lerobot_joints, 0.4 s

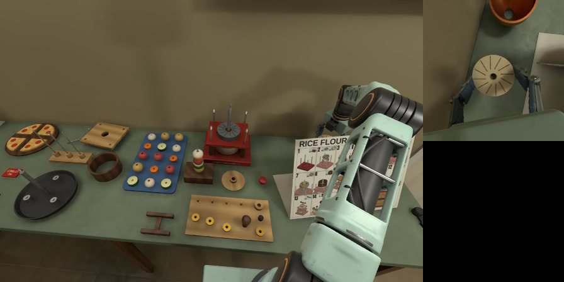R joints 32 65 11 54 -20 53 41, 649 -356 56, 11 -17 -98, -85 -52 0, 96. Torso joints 447. Base. Head 4 46. Camera 1 140 705, 69 5 -72, 7 -100 0
{"j1.pos": 32.5, "j2.pos": 64.9, "j3.pos": 11.1, "j4.pos": 53.9, "j5.pos": -20.0, "j6.pos": 52.9, "j7.pos": 40.7, "grip.pos": 70, "t1.pos": 447.5, "forward.pos": 0.0, "left.pos": 0.0, "turn_left.pos": 0.0, "pan.pos": 4.1, "tilt.pos": 46.1}

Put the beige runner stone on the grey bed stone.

{"j1.pos": 31.8, "j2.pos": 57.5, "j3.pos": 12.2, "j4.pos": 59.8, "j5.pos": -19.6, "j6.pos": 54.2, "j7.pos": 38.5, "grip.pos": 63, "t1.pos": 447.8, "forward.pos": -0.1, "left.pos": 0.2, "turn_left.pos": 0.0, "pan.pos": 4.1, "tilt.pos": 46.1}
